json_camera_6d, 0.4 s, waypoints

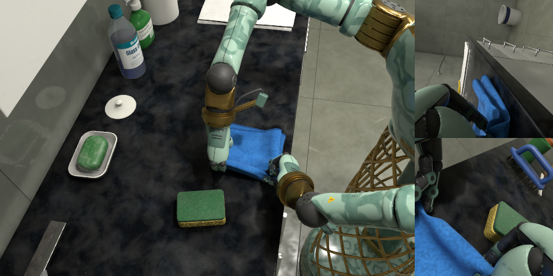R 35 56 822, 12 44 89, -25 88 -41, 0, tips 13 31 105, 13 47 106, 6 38 52. L 126 79 798, -43 27 86, -25 88 -40, 0, tips 11 -34 104, 14 -49 106, 6 -38 53. Camera 724, -7 -59 -81
{"right": {"position": [0.035, 0.056, 0.822], "rotation": [0.962, 0.169, -0.215, -0.246, 0.880, -0.406], "gripper": 0.000, "thumb": [0.013, 0.031, 0.105], "index": [0.013, 0.047, 0.106], "middle": [0.006, 0.038, 0.052]}, "left": {"position": [0.126, 0.079, 0.798], "rotation": [0.866, 0.388, 0.317, -0.250, 0.883, -0.398], "gripper": 0.000, "thumb": [0.011, -0.034, 0.104], "index": [0.014, -0.049, 0.106], "middle": [0.006, -0.038, 0.053]}}

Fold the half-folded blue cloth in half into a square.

{"right": {"position": [0.034, 0.057, 0.820], "rotation": [0.962, 0.169, -0.216, -0.246, 0.880, -0.406], "gripper": 0.000, "thumb": [0.013, 0.041, 0.102], "index": [0.015, 0.037, 0.102], "middle": [0.006, 0.038, 0.052]}, "left": {"position": [0.125, 0.080, 0.798], "rotation": [0.866, 0.388, 0.316, -0.249, 0.883, -0.399], "gripper": 0.000, "thumb": [0.013, -0.043, 0.101], "index": [0.015, -0.041, 0.103], "middle": [0.006, -0.037, 0.053]}}
